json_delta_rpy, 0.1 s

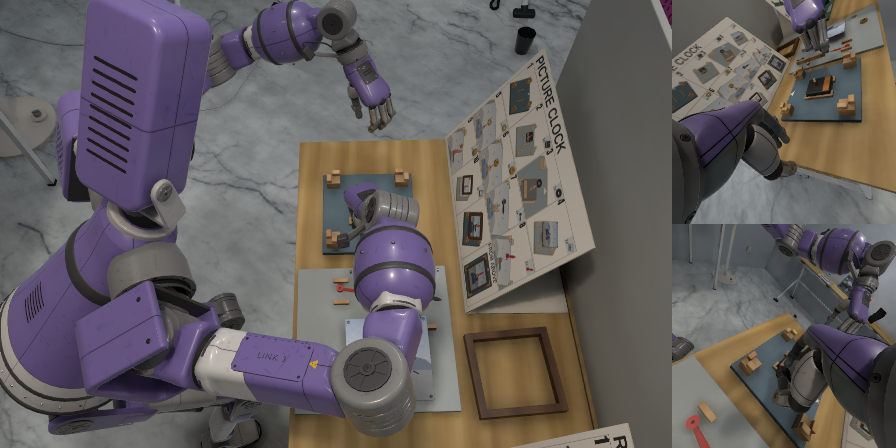R 453 -24 75, 0 0 -100, 4 100 0, 9, tips 18 30 107, 18 63 108, 6 44 65, -10 42 57. L 568 211 77, 0 0 -100, -32 95 0, 30, tips 15 -24 124, 21 -69 126, 4 -69 125, -12 -70 122. Base. Camera 241 -540 1043, 15 48 -86, 93 -36 -4

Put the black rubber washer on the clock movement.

{"right": {"position": {"x": 4.3, "y": 5.2, "z": 1.1}, "rotation": {"roll": 0.0, "pitch": 0.0, "yaw": -3.9}, "grip": 0.00}, "left": {"grip": 0.32}}
